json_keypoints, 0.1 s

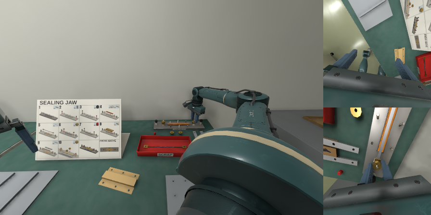R 299 -701 884, -1 -1 -100, 93 -37 -1, 25. L 479 44 1088, 0 0 -100, 0 -100 0, 110. Base. Head -51 28. Camera 86 -71 1313, 55 -69 -47, -78 -63 0
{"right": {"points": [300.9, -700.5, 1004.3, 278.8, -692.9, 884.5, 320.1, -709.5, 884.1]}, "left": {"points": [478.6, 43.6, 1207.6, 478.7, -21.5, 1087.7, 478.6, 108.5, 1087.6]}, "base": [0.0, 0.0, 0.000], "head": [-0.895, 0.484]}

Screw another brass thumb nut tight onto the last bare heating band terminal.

{"right": {"points": [301.0, -701.3, 1003.3, 287.2, -686.6, 883.5, 311.8, -716.0, 883.2]}, "left": {"points": [478.7, 43.4, 1207.6, 478.7, -21.6, 1087.6, 478.6, 108.4, 1087.6]}, "base": [0.1, 0.2, 0.000]}
